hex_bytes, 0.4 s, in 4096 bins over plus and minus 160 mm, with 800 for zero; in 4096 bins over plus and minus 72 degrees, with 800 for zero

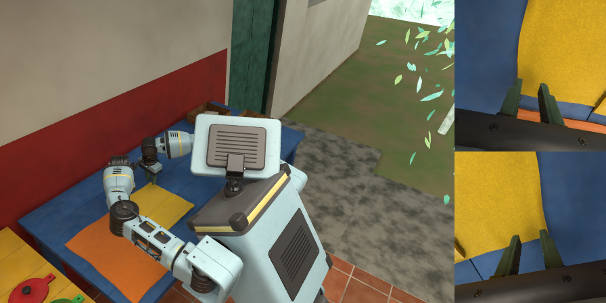R -327 1040 1178, -7 100 5, -82 -8 57, 29. L -421 1040 1048, -6 100 4, 82 8 -57, 26. Base. Camera 1090, 3 59 81, 100 -5 0

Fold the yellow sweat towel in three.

7FA4AF63D7E77FE800D7B81EB6964681E8087FFD4A800800800
